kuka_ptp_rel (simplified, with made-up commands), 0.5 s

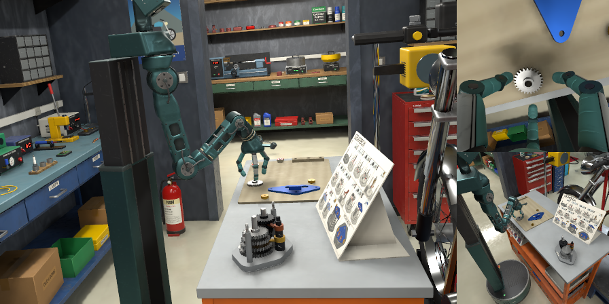R joints -38 2 130 11 -94 167, 330 220 59, 0 -1 -100, -56 -83 0, 77, tips 0 -47 152, 40 23 152, -40 23 152. Torso joints 725. Base. Camera 972 -1595 633, -37 90 -24, 93 36 -9

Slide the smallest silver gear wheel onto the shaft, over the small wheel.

PTP_REL {A1 -1.68, A2 0.24, A3 -0.91, A4 -0.57, A5 0.51, A6 0.31}
GRIP(77.1)
